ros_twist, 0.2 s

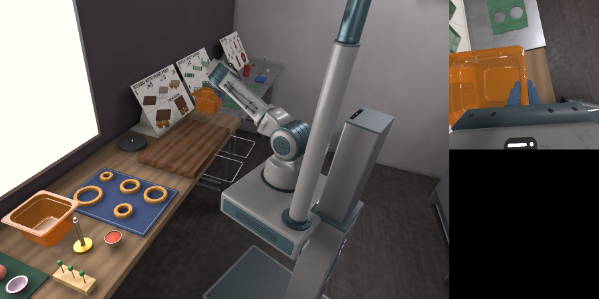R 701 -388 164, 14 -37 -92, -97 -23 -5, 14. Base. Camera -286 795 833, 52 -66 -55, -76 -65 7

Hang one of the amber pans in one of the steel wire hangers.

twist: {linear: {x: -0.003, y: 0.001, z: 0.031}, angular: {x: 0.01, y: -0.02, z: 0.01}}
gripper: {position: 0.000}
cmd_vel: {linear: {x: 0.000, y: 0.000}, angular: {z: 0.00}}
